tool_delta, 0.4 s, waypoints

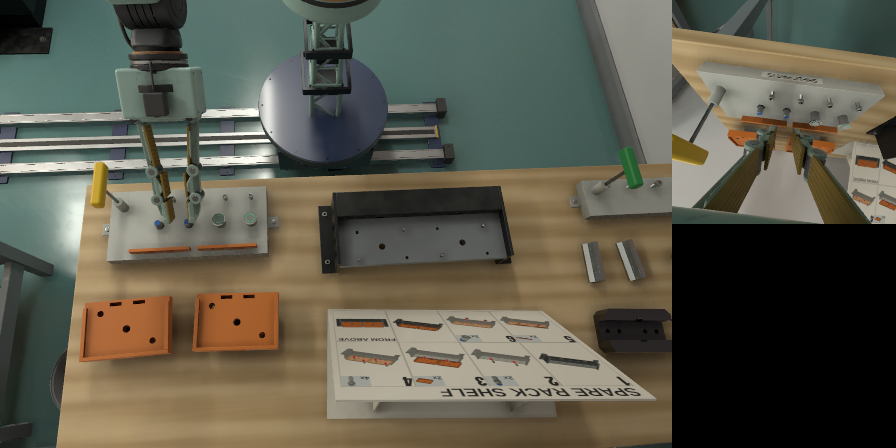R -236 778 290, 5 63 -78, 100 -1 6, 30. Base. Camera 871, 6 94 32, 100 -6 0

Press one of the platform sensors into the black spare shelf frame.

R501501501500499499500 B500500500
